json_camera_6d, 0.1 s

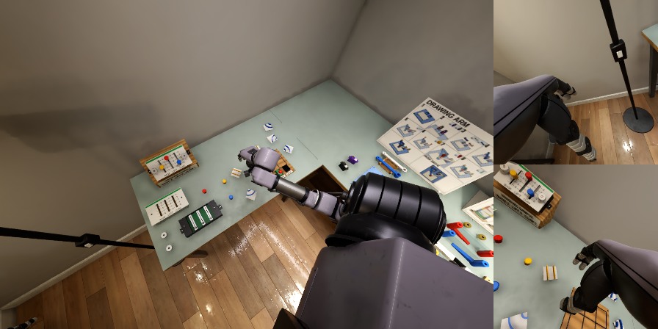R 2 4 818, -1 48 88, -55 -74 40, 69, tips 15 6 124, 25 91 126, 5 88 125, -11 40 67, -27 37 60. L -590 497 492, 0 47 88, 86 46 -24, 96, tips 15 12 123, 26 -105 124, 5 -106 125, -16 -106 122, -40 -102 103. Base. Camera 882, 0 -47 -88
{"right": {"position": [0.002, 0.004, 0.818], "rotation": [-0.837, 0.478, -0.266, -0.547, -0.737, 0.398], "gripper": 0.069, "thumb": [0.015, 0.006, 0.124], "index": [0.025, 0.091, 0.126], "middle": [0.005, 0.088, 0.125], "ring": [-0.011, 0.040, 0.067], "little": [-0.027, 0.037, 0.060]}, "left": {"position": [-0.590, 0.497, 0.492], "rotation": [0.516, -0.755, 0.406, 0.857, 0.455, -0.243], "gripper": 0.096, "thumb": [0.015, 0.012, 0.123], "index": [0.026, -0.105, 0.124], "middle": [0.005, -0.106, 0.125], "ring": [-0.016, -0.106, 0.122], "little": [-0.040, -0.102, 0.103]}, "base": [0.000, 0.000, 0.000]}

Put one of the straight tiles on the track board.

{"right": {"position": [-0.015, 0.009, 0.847], "rotation": [-0.942, 0.298, -0.156, -0.336, -0.831, 0.444], "gripper": 0.051, "thumb": [0.015, 0.017, 0.124], "index": [0.024, 0.082, 0.126], "middle": [0.005, 0.077, 0.125], "ring": [-0.011, 0.039, 0.067], "little": [-0.027, 0.037, 0.060]}, "left": {"position": [-0.590, 0.497, 0.492], "rotation": [0.516, -0.755, 0.405, 0.857, 0.455, -0.243], "gripper": 0.096, "thumb": [0.015, 0.012, 0.123], "index": [0.026, -0.105, 0.124], "middle": [0.005, -0.106, 0.125], "ring": [-0.016, -0.106, 0.122], "little": [-0.040, -0.102, 0.103]}, "base": [0.000, 0.000, 0.000]}
